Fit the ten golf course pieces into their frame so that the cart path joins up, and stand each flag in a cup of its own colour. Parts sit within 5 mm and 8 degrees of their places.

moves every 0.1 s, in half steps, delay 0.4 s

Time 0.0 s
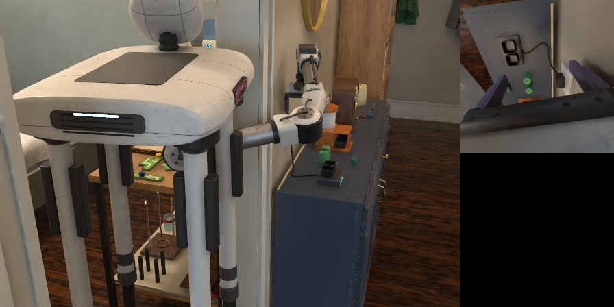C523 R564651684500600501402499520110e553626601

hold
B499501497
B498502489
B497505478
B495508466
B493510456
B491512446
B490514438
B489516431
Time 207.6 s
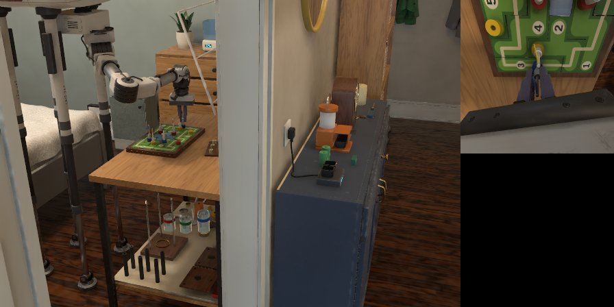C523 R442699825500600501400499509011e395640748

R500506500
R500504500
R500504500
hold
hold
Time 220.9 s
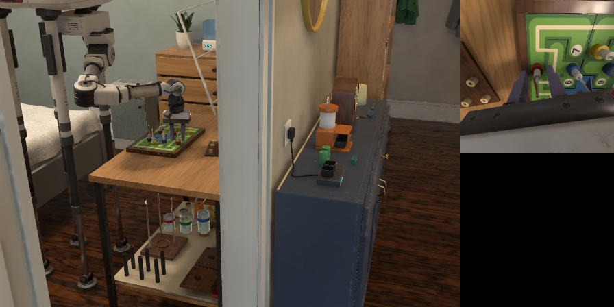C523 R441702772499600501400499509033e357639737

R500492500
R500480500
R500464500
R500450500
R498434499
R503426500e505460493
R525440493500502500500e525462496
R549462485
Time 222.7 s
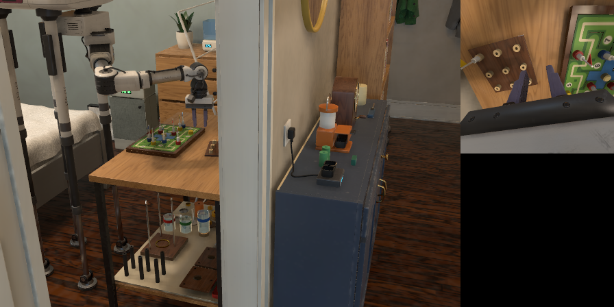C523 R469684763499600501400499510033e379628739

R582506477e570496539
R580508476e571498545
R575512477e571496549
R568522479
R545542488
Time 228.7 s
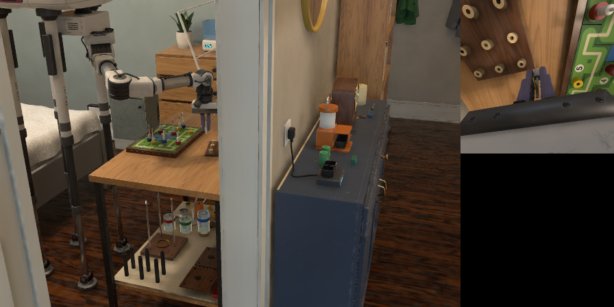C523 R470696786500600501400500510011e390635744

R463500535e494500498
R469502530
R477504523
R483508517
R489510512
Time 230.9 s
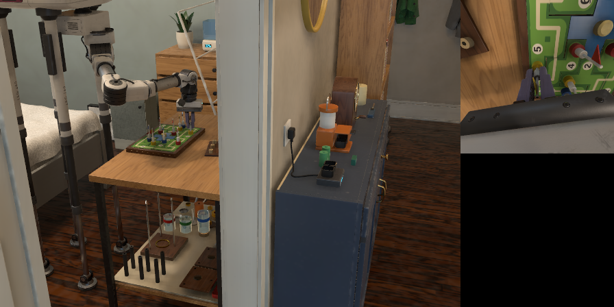C523 R453700804500600501400500510011e385640743

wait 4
R499500502
hold
R499502502
R500506500
R500508500
R500508500
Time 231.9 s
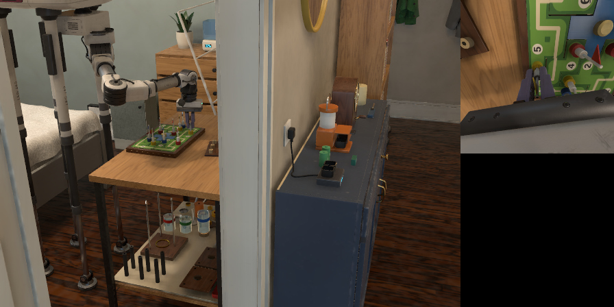C523 R453700804500600501400500510011e385640743

R502506501
R500506500
R500506500
hold
R500502500
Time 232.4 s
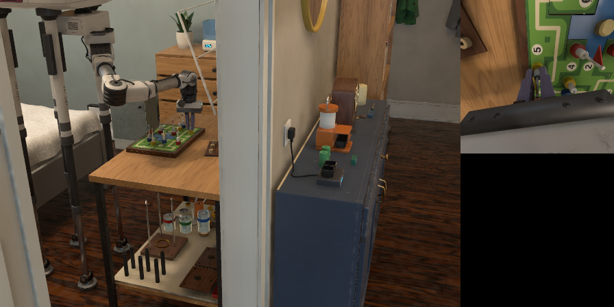C523 R453701804500600501400500510011e385641743

R500502500
hold
hold
R500500500500500500522
hold
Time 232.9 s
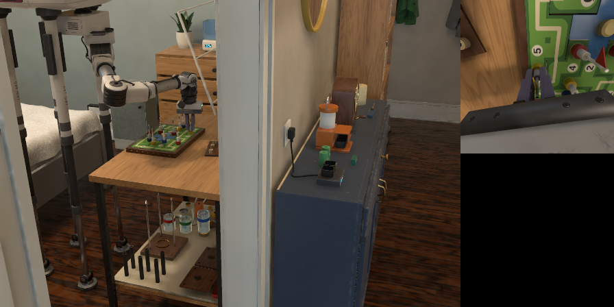C523 R453702804500600501400500510011e385641744

hold
hold
hold
hold
R500490500
R500478500
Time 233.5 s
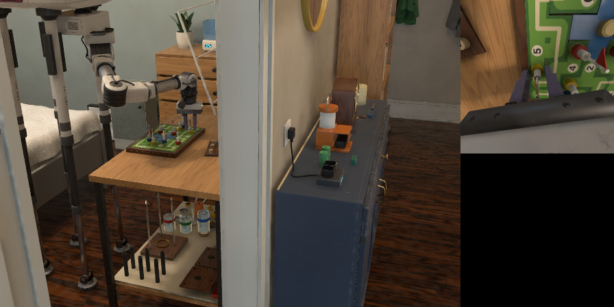C523 R453702804500600501400500510033e385642744

R500464500
R500450500
R503434500500498500500
R503422500
R499416494e505454493
R492420487e495452489
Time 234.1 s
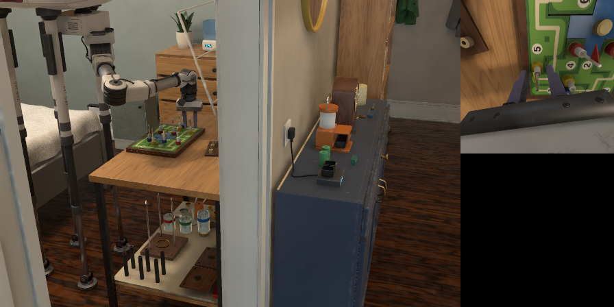C523 R453698804500600501400500510033e385640743

R481440465500502500500
R471462448500504500500
R477482460
R490494483
hold
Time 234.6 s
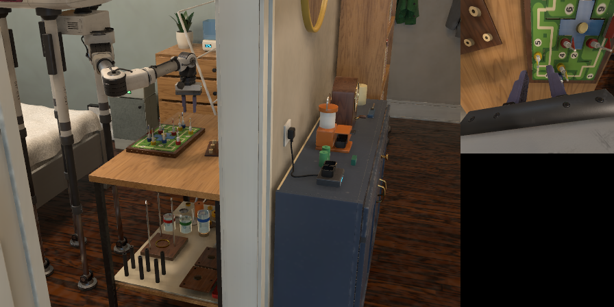C523 R452679803500600501400500509033e386630742

hold
R483496471499504502540
R466492440500506500540
R458490424500508500540e415484482
R458490427502506501540e415458485
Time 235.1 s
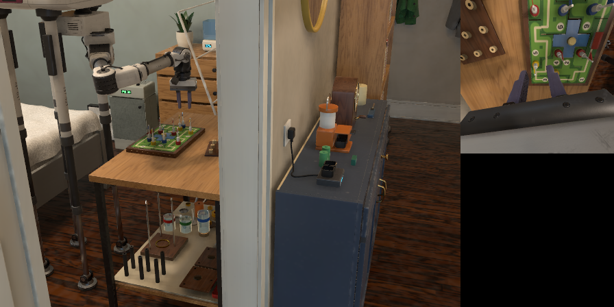C523 R448673795500600501401500511033e378628739

R461490427500506500540e419460490
R462490425500506500540e423484495
R462490425500506500537e430496500
R462492425500508500500e430496502
R460492424499508502500
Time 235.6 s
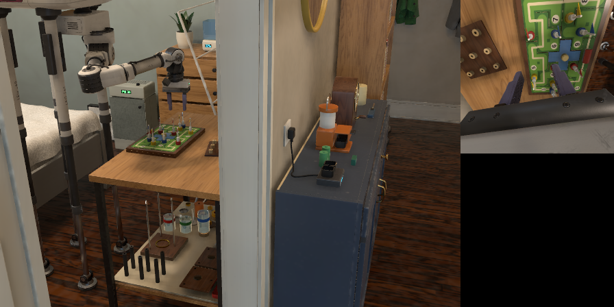C523 R440672782500600501401500515059e363624736

R460488424499506502500
R459488425500506500500
R460488428500506500500
R460490428500506500500e449494511
R460490428500506500500e453492511
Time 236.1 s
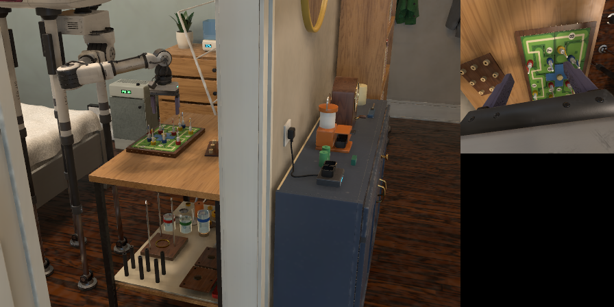C523 R430669762500600501402500521097e344622736

R458490427499508502500e458492512
R459490425499508502500e460492511
R460492428500506500500e465494512
R463492430500506500500
R469490439
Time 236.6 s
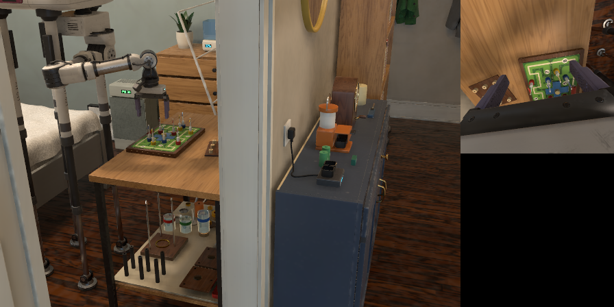C523 R420666743500600502404500526110e329621738

R472494449497504500500
R480492459498504499500
R483494469
R489496478500502500500
R491498484
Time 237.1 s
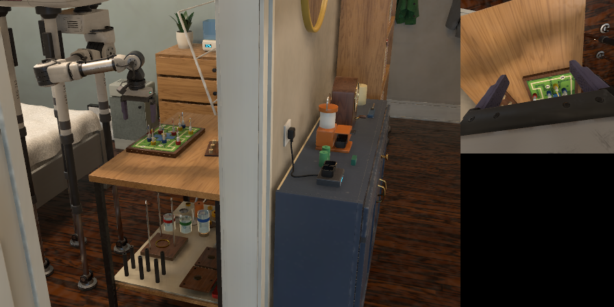C523 R409664725500600502405499532110e321620741

R496498492
hold
hold
hold
hold
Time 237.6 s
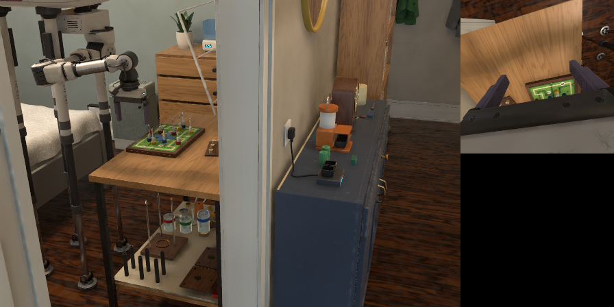C523 R405663717500600501406500534110e319620742

hold
hold
hold
hold
hold
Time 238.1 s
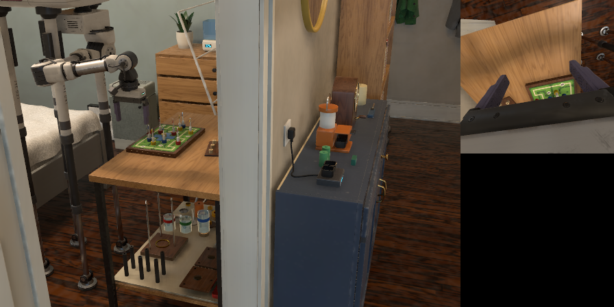C523 R405662717500600501406500534110e319620742

hold
hold
hold
hold
hold
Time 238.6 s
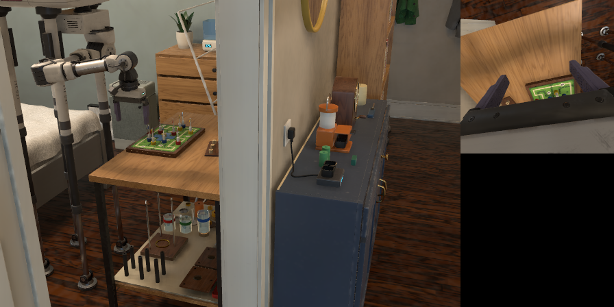C523 R405662717500600501406500534110e319620742

done
